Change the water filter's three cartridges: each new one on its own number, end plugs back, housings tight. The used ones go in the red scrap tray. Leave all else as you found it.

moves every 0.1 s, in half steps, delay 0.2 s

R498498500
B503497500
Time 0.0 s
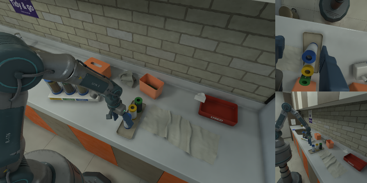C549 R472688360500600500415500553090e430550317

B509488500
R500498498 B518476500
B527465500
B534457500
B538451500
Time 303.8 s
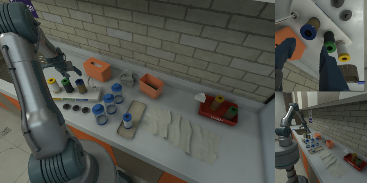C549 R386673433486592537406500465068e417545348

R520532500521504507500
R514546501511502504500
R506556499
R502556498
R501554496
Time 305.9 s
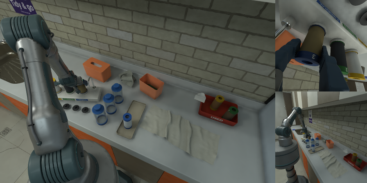C549 R392696434482582554405500469057e417557360

hold
hold
R500498498500500500490
hold
hold
hold
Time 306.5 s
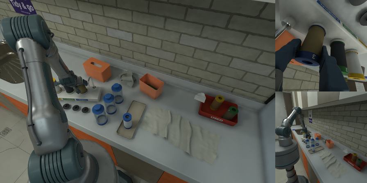C549 R392696434482582554405500469056e417557360

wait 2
R501488496
R501478496
R501466496
R501464496
R501460496
R501458496
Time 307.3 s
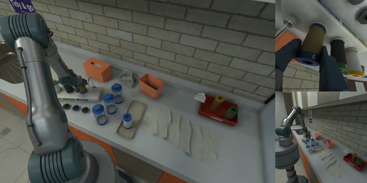C549 R392693434482582554405499469056e418554358

R503450497
R500442498
R500424498
R499408496
R499394494
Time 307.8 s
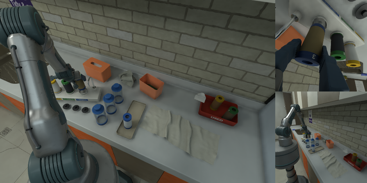C549 R392682434482582554405499469056e420547352

R503390497
R513390505500502498500
R531398519500506500500
R556428534500512500500
R580460548500516500500
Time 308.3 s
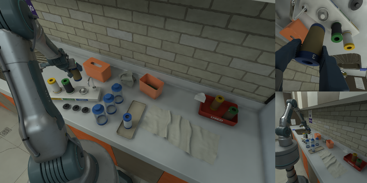C549 R393657434483582554405500469056e425534337

R592484557500518498500
R596490559500518498500
R598492558502518498500
R599492556502518500500
R599494554502518500500
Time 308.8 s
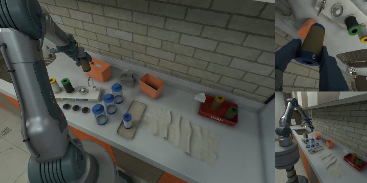C549 R411647447489583555402500482056e432534338

R601492552500518498500
R603494545500518498500
R606494539502518498500
R610498532502518498500
R613500528502518498500
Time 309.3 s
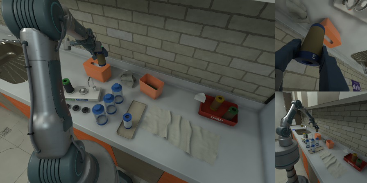C549 R436647461498583556400500497056e440539346

R612500522500518500500
R611498518500516500500
R612496512500516498500
R611496505502518498500
R612496501502518498500
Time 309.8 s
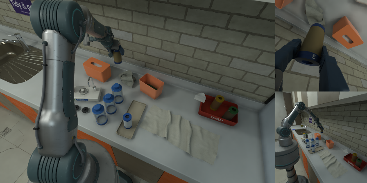C549 R464647468506583556401499512056e450544351

R613496498500518498500
R616498494500516498500
R615500490500516498500
R616498486500516500500
R614500483500518500500
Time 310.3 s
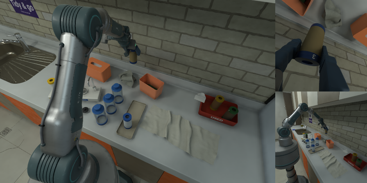C549 R492648470514583554403500526056e461548353

R613500479500518498500
R611502477500516498500
R608502472500516498500
R607506468500516500500
R606506463500516498500
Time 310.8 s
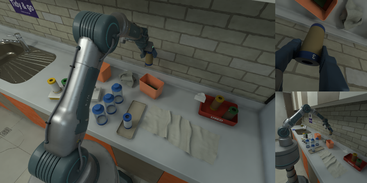C549 R520649466522583552408500539056e472552354

R605508459500516498500
R601506456500516498500
R600508454500516500500
R600506452500516498500
R600506446500516498500
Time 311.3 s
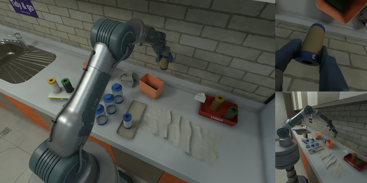C549 R547651458529583548414500552056e484557352

R596506443500516498500
R595506440500516500500
R595506440500516500500
R596508441500516498500
R592510442500516498500
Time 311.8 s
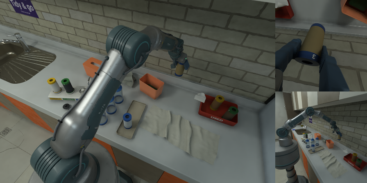C549 R570654446535583545421500562056e495561348

R587510439500516498500
R585512436500514498500
R586514434500514498500
R584518430498514500500
R583516430498516500500
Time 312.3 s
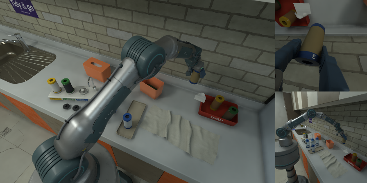C549 R596657430541582540431499572056e505567344

R579518425500516498500
R574520422500514498500
R572524419500514498500
R569530425500514498500
R554548440498512498500
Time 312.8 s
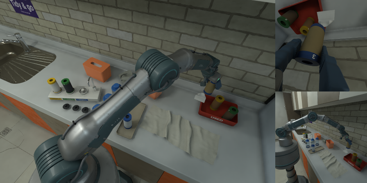C549 R617663412545583534441499581056e516575337

R535564458498508500500
R515574479
R504574493
R498566500
R496558499500500498500
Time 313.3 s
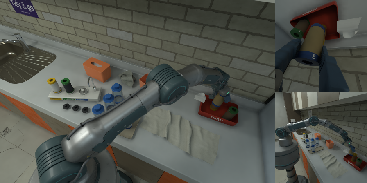C549 R630677399547583529448500585056e524586334

R496544499
R497526497
R497510497
hold
hold
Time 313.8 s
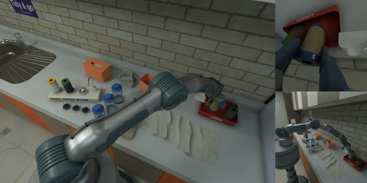C549 R631691399548583530448500585056e526595335

hold
hold
hold
R492494500
R491494502
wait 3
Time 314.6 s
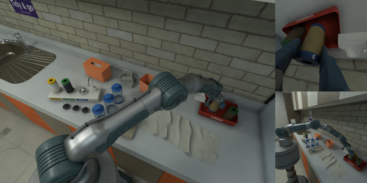C549 R630692399548583530448500585056e526594335

R497500497
R495504497
R495514497
R495522497
R497532497
R498536498
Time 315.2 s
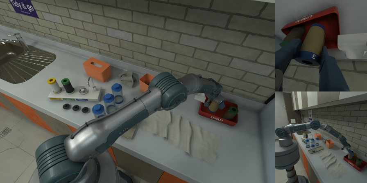C549 R630693399548583530448500585056e526595335

R497532497
R495524497
R494514499
R494510499
R496506499
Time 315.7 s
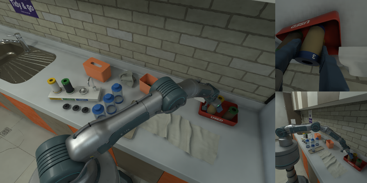C549 R630702399548583530448500585056e528602336

R498502500
R498500500
R496500499
R496500499
hold
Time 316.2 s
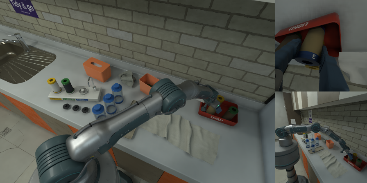C549 R630705399548583530448500585056e528604336

R496498499
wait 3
R497498497500500500514
hold
R497498497500500500506
hold
